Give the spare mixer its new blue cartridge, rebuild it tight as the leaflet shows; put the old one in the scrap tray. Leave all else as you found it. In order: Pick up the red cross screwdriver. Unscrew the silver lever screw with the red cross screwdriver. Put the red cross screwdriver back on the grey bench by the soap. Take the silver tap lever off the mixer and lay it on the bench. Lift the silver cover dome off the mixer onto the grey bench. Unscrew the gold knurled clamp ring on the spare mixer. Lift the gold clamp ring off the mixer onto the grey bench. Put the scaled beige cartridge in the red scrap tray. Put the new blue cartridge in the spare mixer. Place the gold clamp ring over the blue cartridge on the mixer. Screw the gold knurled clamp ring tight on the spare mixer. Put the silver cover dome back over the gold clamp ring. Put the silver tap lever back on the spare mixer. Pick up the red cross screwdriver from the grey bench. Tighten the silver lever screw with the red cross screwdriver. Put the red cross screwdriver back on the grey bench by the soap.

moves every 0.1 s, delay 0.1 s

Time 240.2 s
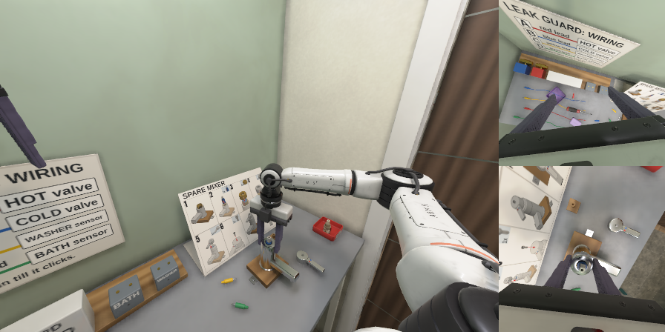C520 R520614363500600500583500444052e588544333 L403527303484595527541481589128e415503221

R498498501500500500518
hold
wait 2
R499499500
hold
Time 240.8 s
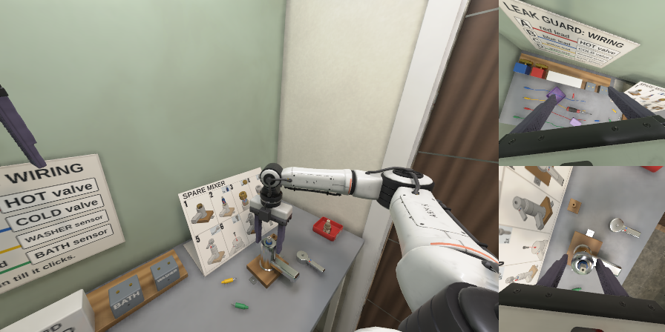C520 R519614363500600501583500444070e588543333 L403527303484595527541481589128e415503221

R500499500
R500495500
R500489500
R500484500
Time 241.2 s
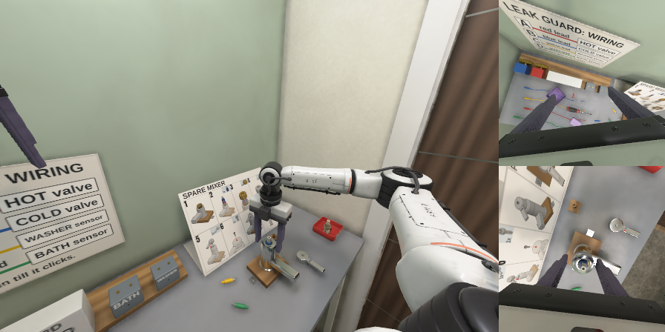C520 R519612363501600500583500444070e588543333 L403527303484595527541481589128e415503221

R501479500500499500500
R502476500500498500500
R508478501500494500500
R517484503499487500500
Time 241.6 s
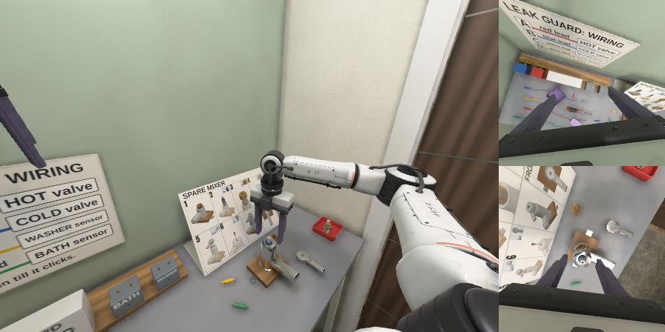C520 R520603364500600501584500446070e588542333 L403527303484595527541481589128e415503221

R527493506499479500500
R535502509500471500500
R539513509500465499500
R537522508500463499500
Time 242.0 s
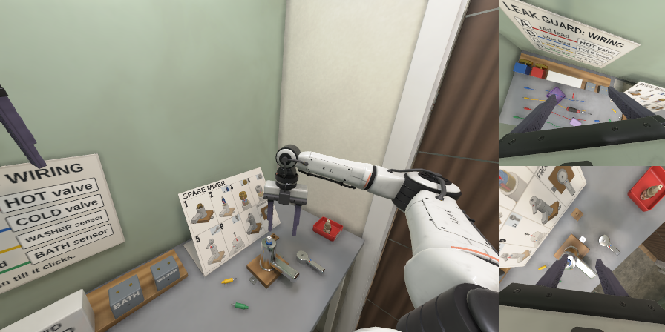C520 R535602367500600500599500488070e597545326 L403527303484595527541481589128e415503221

R532530507501462500500
R528537507500462500500e515510486
R524538506500464500500
R521534505500468500500
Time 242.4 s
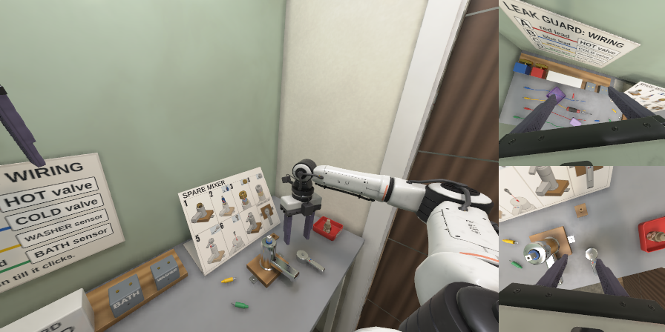C520 R546615370500600500593500537070e603546322 L403526303484595527541481589128e415502221

R517527504501475500500
R512518503501484500500
R506509502500491500500
R502504501
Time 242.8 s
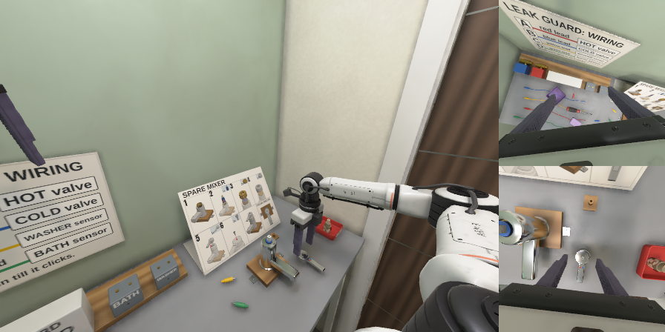C520 R553625372500600500576500566070e606548319 L403526303484595527541481589128e416502221

hold
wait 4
R500500499
hold
hold
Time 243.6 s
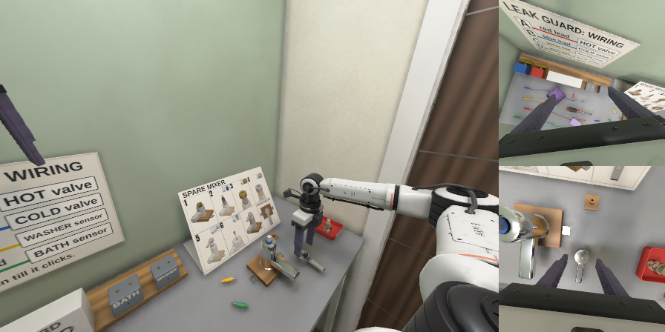C520 R553625371500600500575500567070e606548319 L403526303484595527541481589128e416502221

hold
R500503500
R500506500
R500510500
R501513500
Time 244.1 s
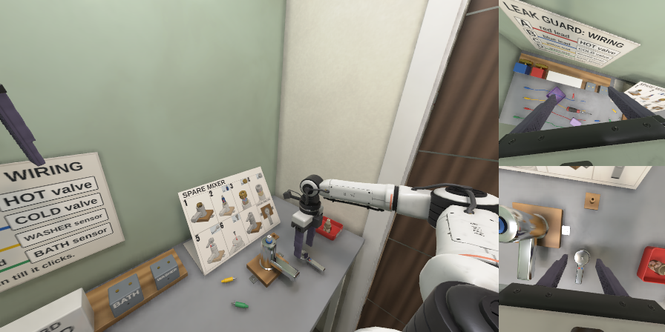C520 R553627371500600500575500567070e606548319 L403526303484595527541481589128e416502221

R501515500
R500515500
R500513501
R500510501
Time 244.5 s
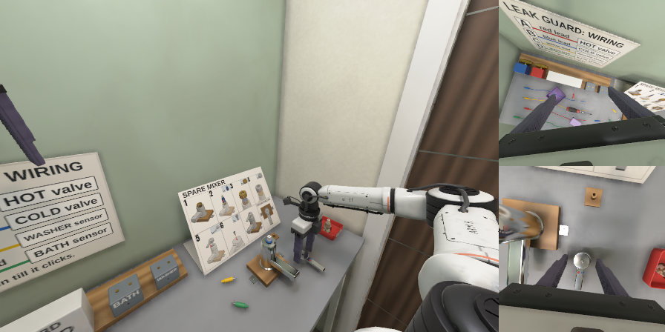C520 R553634371500600500575500567070e605548320 L403526303484595527541481589128e416502221

R499507500
R499504500
R500502500
hold
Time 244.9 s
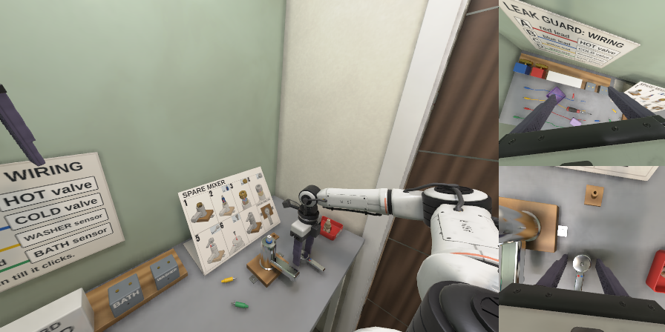C520 R553636372500600500575500567070e604548320 L403526303484595527541481589128e416502221

hold
hold
R500500500500500500463
hold
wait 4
